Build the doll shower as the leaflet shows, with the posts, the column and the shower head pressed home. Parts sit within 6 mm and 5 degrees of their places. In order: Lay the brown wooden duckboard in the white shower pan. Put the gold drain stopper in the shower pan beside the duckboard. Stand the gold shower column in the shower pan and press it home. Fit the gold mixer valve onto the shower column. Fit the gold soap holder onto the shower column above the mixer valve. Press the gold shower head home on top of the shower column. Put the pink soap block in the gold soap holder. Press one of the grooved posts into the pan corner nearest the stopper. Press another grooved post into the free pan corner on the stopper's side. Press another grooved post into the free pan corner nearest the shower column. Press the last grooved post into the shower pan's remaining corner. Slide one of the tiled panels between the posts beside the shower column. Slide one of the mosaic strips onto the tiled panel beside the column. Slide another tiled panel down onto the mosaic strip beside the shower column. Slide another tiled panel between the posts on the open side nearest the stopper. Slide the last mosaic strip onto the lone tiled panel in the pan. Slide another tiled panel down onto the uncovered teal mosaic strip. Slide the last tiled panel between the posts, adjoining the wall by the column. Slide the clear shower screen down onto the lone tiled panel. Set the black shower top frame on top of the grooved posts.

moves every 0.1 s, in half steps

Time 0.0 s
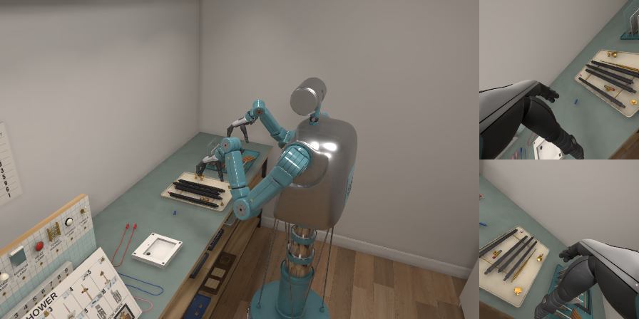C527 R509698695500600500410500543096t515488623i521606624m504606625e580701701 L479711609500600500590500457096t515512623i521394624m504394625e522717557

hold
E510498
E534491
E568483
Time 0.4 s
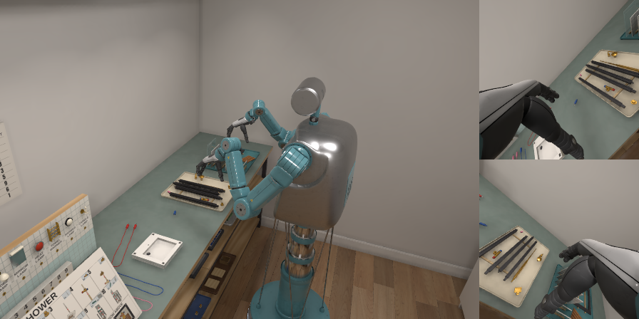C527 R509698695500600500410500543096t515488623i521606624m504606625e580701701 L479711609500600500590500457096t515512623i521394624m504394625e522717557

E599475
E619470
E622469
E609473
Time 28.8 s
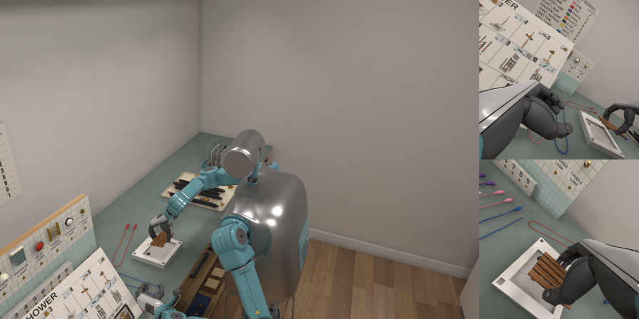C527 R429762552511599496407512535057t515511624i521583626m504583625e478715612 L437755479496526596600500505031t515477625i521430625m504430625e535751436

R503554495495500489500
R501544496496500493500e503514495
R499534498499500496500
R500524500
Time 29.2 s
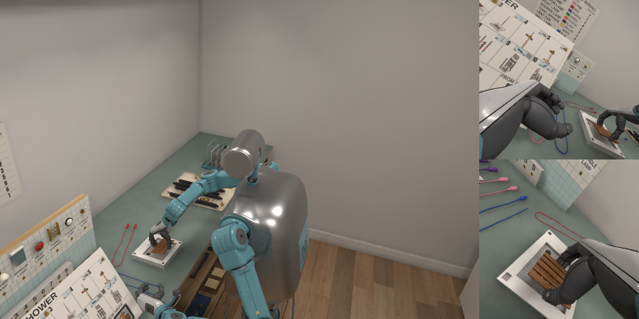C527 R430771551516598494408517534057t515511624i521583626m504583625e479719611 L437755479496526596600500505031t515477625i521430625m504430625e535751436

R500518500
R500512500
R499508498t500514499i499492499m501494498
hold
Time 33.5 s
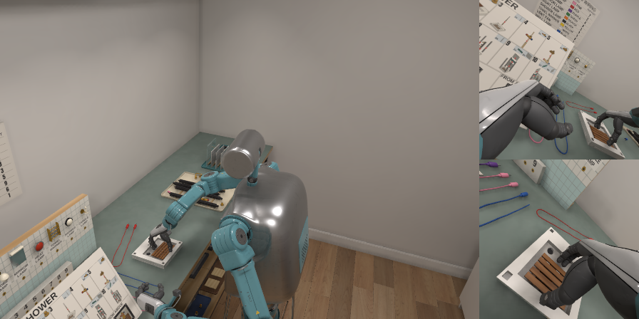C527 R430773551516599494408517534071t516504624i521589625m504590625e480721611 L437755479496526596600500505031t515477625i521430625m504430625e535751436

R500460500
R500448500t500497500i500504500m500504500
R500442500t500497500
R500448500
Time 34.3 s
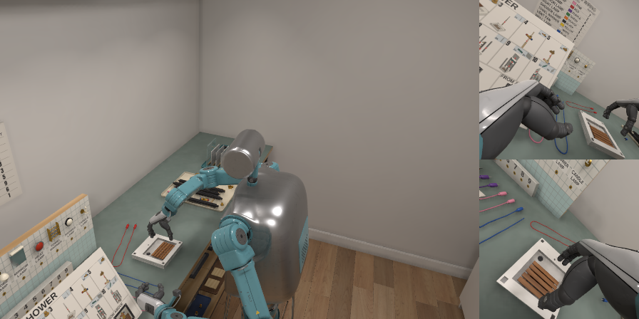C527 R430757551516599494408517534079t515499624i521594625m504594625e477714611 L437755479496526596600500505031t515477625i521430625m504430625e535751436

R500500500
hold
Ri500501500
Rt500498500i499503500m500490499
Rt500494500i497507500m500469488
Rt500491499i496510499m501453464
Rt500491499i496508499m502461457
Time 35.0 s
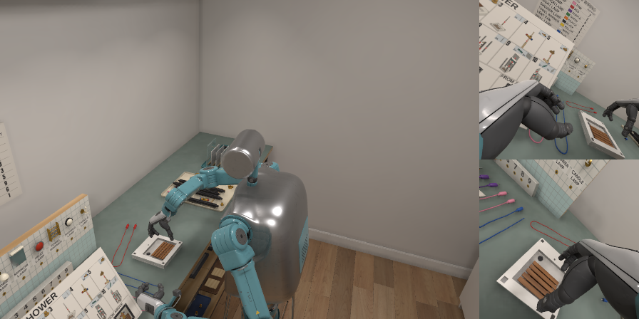C527 R430757551516599494408517534073t515494624i518601625m504564613e477714611 L437755479496526596600500505031t515477625i521430625m504430625e535751436

Rt500494499m502480466
Ri498501499
Rm500498493
Rm500500494
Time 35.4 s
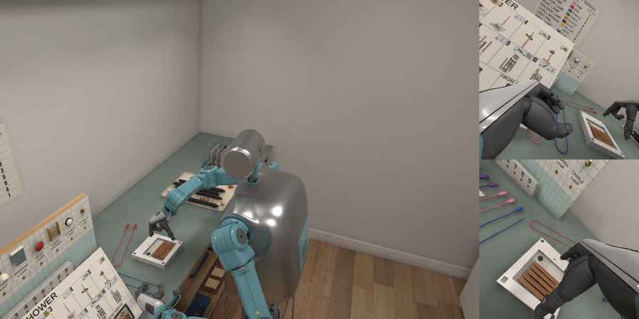C527 R430757551516599494408517534070t515488623i516603625m506544579e477714611 L437755479496526596600500505031t515477625i521430625m504430625e535751436

R503500503500498500500t500501500i500502499
R510500514500496500500
R518500530501494502500t500503501i500501500e516496537
R530498550499490504500
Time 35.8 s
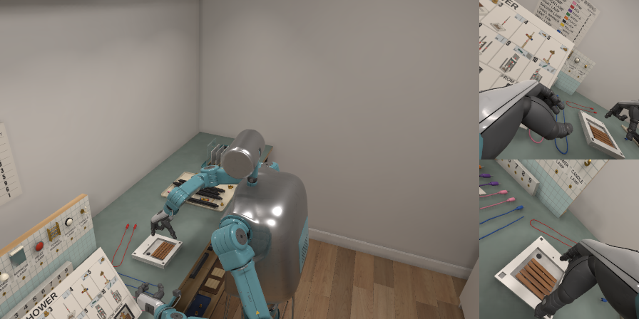C527 R432757555516599495407516532068t515489623i515600625m506544574e479714615 L437755479496526596600500505031t515477625i521430625m504430625e535751436

R541496568500488506500t500506501i500498500
R553496583502484508500t500507502i500497501
R559496590502482508500t500501500i500499500e576490600
R560496594502480508500t500504500i500496500
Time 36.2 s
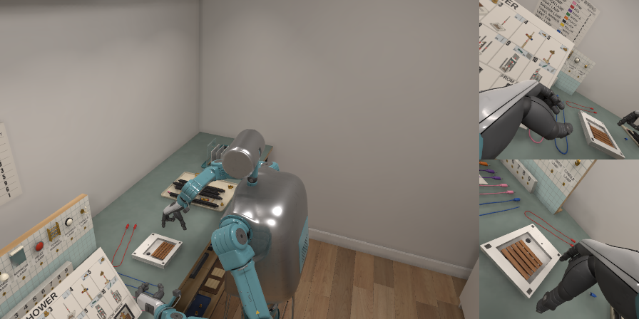C527 R442756571510599497403510521061t515495625i515599626m506544574e492713634 L437755479496526596600500505031t515477625i521430625m504430625e535751436

R560496596502480508500t500507499i500492499
R560496594502482508500t500501500i500502499
R560496594502482506500i500508498
R558500594502482506500t500502500i500503499
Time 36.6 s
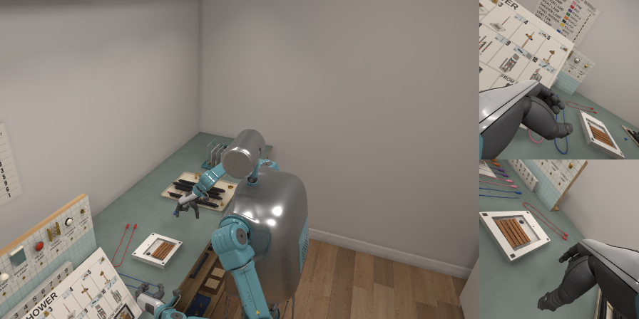C527 R453755589505600499401505509056t515499625i515595626m506544574e516709653 L437755479496526596600500505031t515477625i521430625m504430625e535751436

R558502594500480506500t500510500i500492500
R560508594499480504500i500488500
R560512594501482502500t500509499i500490499
R558514594500482500500t500509500i500490500
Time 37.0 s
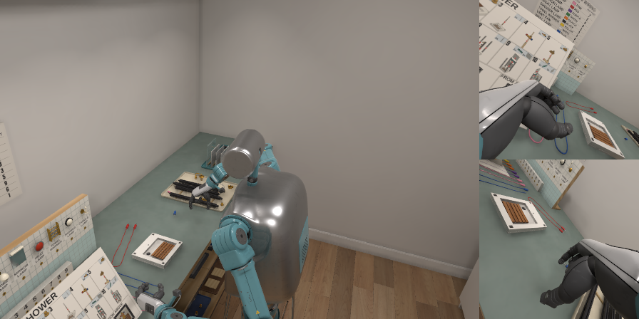C527 R467757611500600500400500493044t516507625i515588625m506544574e547701660 L437755479496526596600500505031t515477625i521430625m504430625e535751436

R558518594500480500500t500510500i500488500
R558520594500480500500t500501500i500497500
R560522594500480500500t500505499i500494499m500499498
R560522594500480500500t499500500i500497500m500499500e565470479
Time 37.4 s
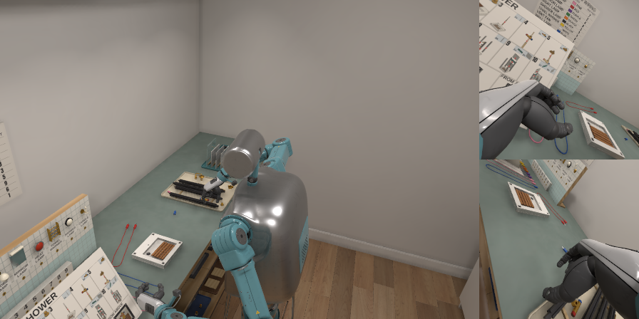C527 R480761631500600499402500478033t515514624i515579625m506544574e569690657 L437755479496526596600500505031t515477625i521430625m504430625e535751436

R556520589502482499500t500506500i500492500
R547516579500484500500t500509500i500496500m500500501
R539514564500486500500t500510500i500495500
R528510544500488500500t500504500i500496500
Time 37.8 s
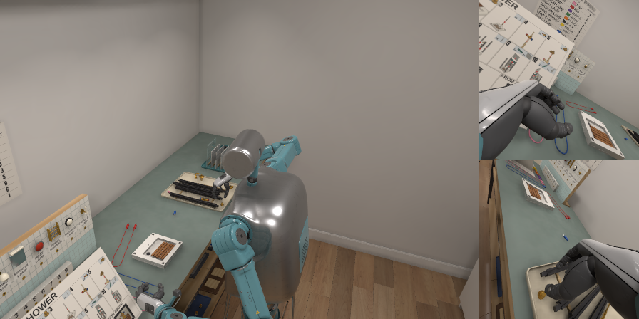C527 R490765648500600500405500468021t515522624i515573625m506543574e577687653 L437755479496526596600500505031t515477625i521430625m504430625e535751436

R517506526t500503500i500496500
R507504513i500498500
Rt500507499i500494499m500500499
Rt500501500i499500500m500501500
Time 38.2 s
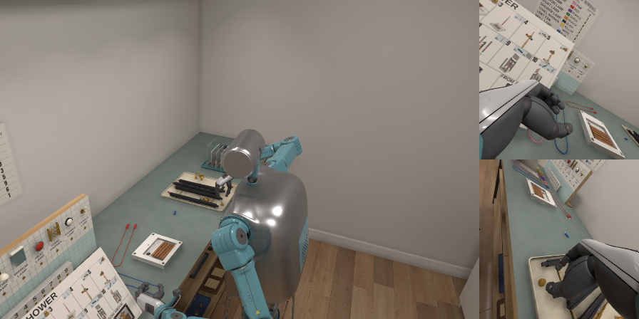C527 R492766652500600500406500465015t515525624i516569625m506543574e577687653 L437755479496526596600500505031t515477625i521430625m504430625e535751436

Rt500505499i500495499m500500499
Rt500498500i500501500m500500501
hold
Ri500502501
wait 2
R500504500
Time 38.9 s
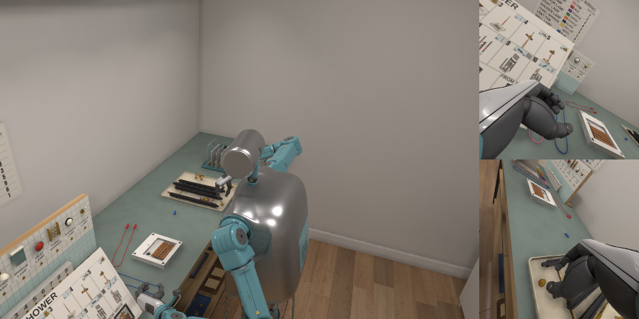C527 R492766652500600500406500465015t515526624i515569626m506543574e577687653 L437755479496526596600500505031t515477625i521430625m504430625e535751436

R500510500
R500520500
R500526500
R500532500
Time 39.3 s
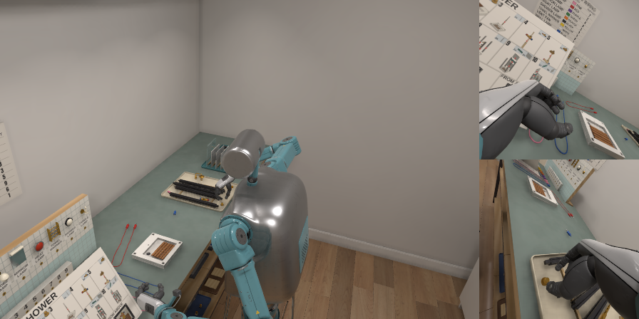C527 R492770652500600500406500465015t515526624i515569626m506543574e576688654 L437755479496526596600500505031t515477625i521430625m504430625e535751436

R502534499
R502528499
R500522500
R500518500
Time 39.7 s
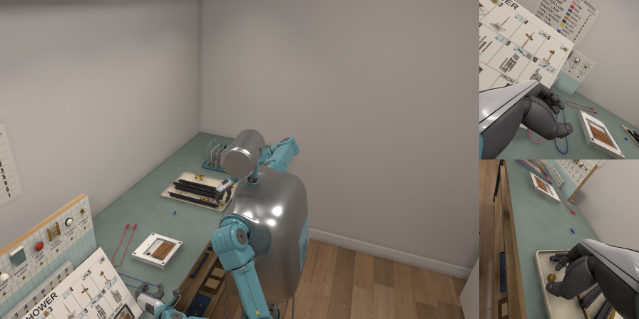C527 R492776652500600500406500465015t515526624i515569626m506543574e574689655 L437755479496526596600500505031t515477625i521430625m504430625e535751436

R500512500
R500508500
R502506499t501498501
Rt501497501
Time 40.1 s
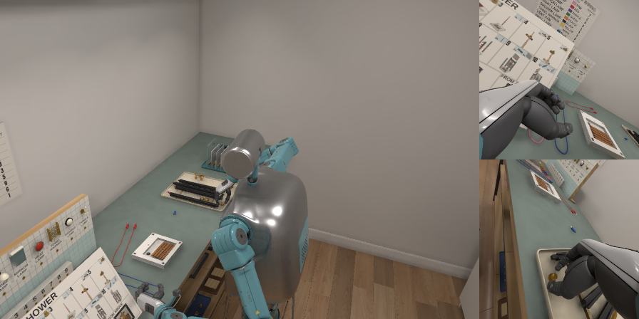C527 R492777652500600500406500465013t514528624i515569626m506543574e573690655 L437755479496526596600500505031t515477625i521430625m504430625e535751436

R502504499
Rt502496501
hold
Rt502496501
hold
Rt502501501i500496500
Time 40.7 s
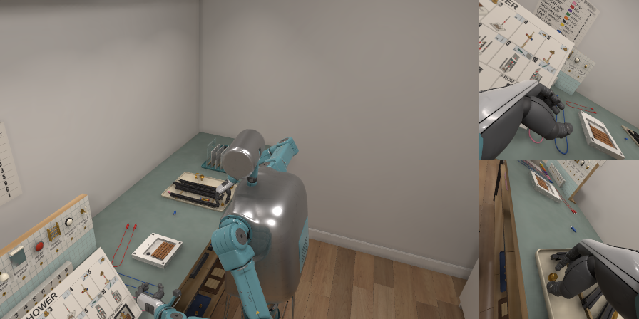C527 R492777652500600500406500465015t514526625i515569626m506543574e573690655 L437755479496526596600500505031t515477625i521430625m504430625e535751436

Rt501503499i500496499
Rt501508498i500492498m500500497
Rt501509498i501492498
Rt500505499i500495499m500500497
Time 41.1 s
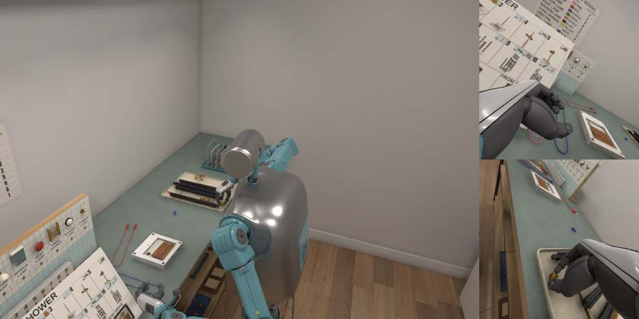C527 R493778652500600500406500465003t516534623i516560624m506543571e573690655 L437755479496526596600500505031t515477625i521430625m504430625e535751436

R501498502t500504499i500497499m500500497
R501498504t499498501i499501501m500500503
Ri499503502
Rt500499501i500501501
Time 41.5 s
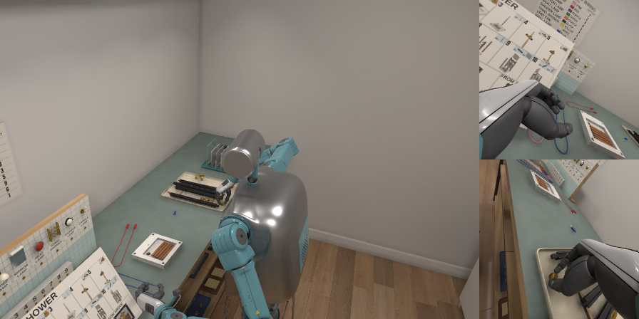C527 R493777652500600500406500465005t515533624i515562625m506543573e573690655 L437755479496526596600500505031t515477625i521430625m504430625e535751436

Rt501506499i501494499m500501498
Rt501508498i501492497m500500497
Rt500503501i500497501m500500501
Rt500499500i500501500
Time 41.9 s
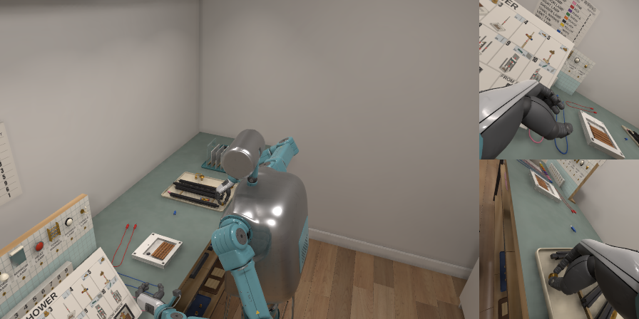C527 R493777652500600500406500465001t515535624i516559625m507543572e573690655 L437755479496526596600500505031t515477625i521430625m504430625e535751436

Rt500503499i500496499m499500500
Rt500506498i501494498m500500497
Rt500507498i501494498
Rm500500497
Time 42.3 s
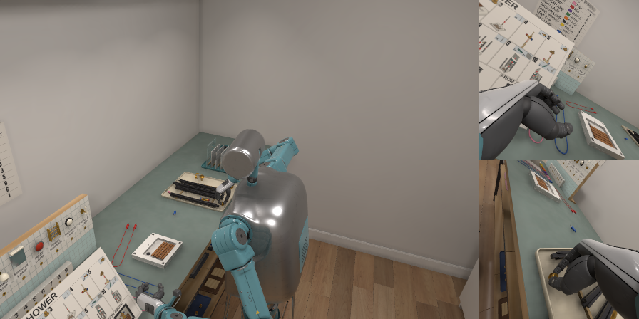C527 R493777652500600500406500465000t515536624i516558625m506543571e573690655 L437755479496526596600500505031t515477625i521430625m504430625e535751436

Ri501494498m500500497
Rm500500497
Rm500500497
hold
Rt501507498m500500497
R500496500
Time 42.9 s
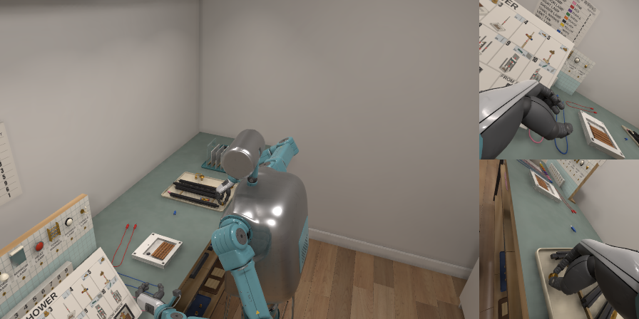C527 R493777652500600500406500465000t515536624i516558625m506544567e573690655 L437755479496526596600500505031t515477625i521430625m504430625e535751436

R500492500
R500484500m500501498
R500472500
R499456498
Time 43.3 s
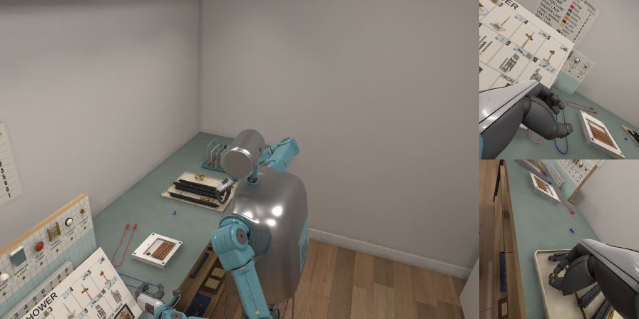C527 R493774652500600500406500465000t515536624i516558625m506544564e574689655 L437755479496526596600500505031t515477625i521430625m504430625e535751436

R498444494502498499500
R490440486502496499500
R478444473500494500500
R466458455498490501500
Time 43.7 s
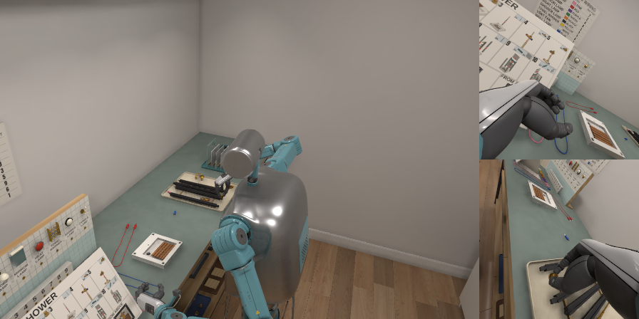C527 R491763650500600501407501463001t515536624i516558625m506545564e577686653 L437755479496526596600500505031t515477625i521430625m504430625e535751436

R453474440498488501500
R446488429500486500500
R442496422500484500500
R439500419500484500500
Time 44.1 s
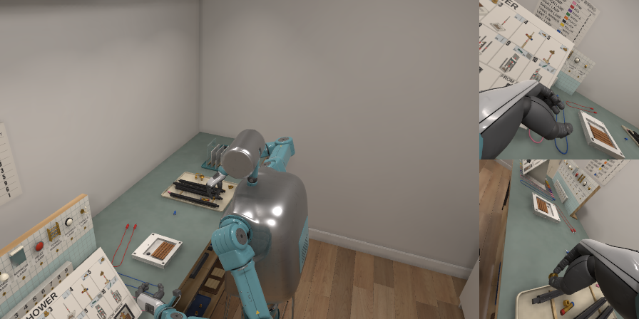C527 R480758635500600500412501453001t515536624i516558625m506545564e568691657 L437755479496526596600500505031t515477625i521430625m504430625e535751436

R438498419500484500500
R438498419500484500500
R438498419499484502500e409532507
R438498419499482502500
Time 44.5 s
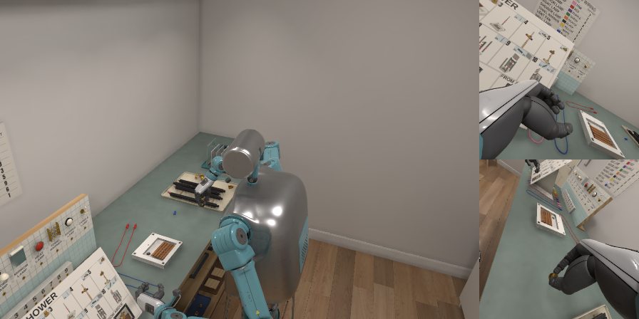C527 R466758618500600500418500443001t515536624i516558625m506545564e550699660 L437755479496526596600500505031t515477625i521430625m504430625e535751436

R438498421500482500500
R440500421500484500500
R439500419500484500500
R439498419501484502500
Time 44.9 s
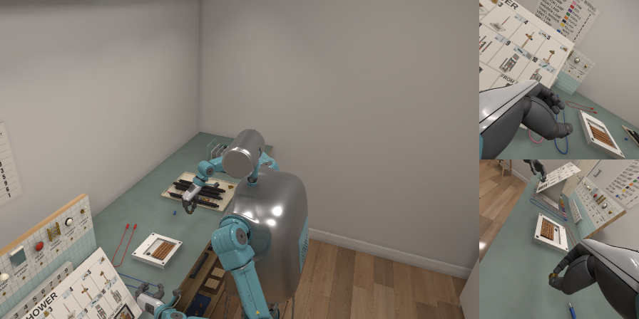C527 R453758601501600500426501433001t515536624i516558625m506545564e529705658 L437755479496526596600500505031t515477625i521430625m504430625e535751436

R439498419501484502500e405514467
R440498421501484502500
R442500420498484501500
R442500420498484501500
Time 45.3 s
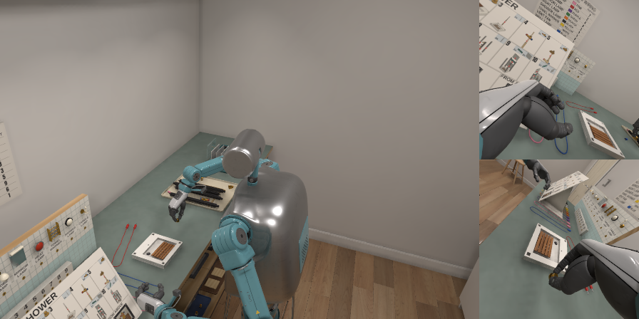C527 R442758585500600501433501426001t515536624i516558625m506545564e509708649 L437755479496526596600500505031t515477625i521430625m504430625e535750436

R440498421501484502500
R438498421501484502500
R440502421500484500500e425500433
R444508422500486500500
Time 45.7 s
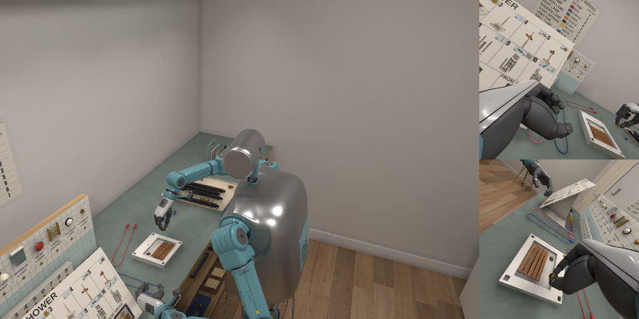C527 R428758566501600500444501417001t515536624i516558625m506545564e492710636 L437755479496526596600500505031t515477625i521430625m504430625e535751436

R447514423501488502500
R455522431499492502500
R466530441499496502500
R477536459
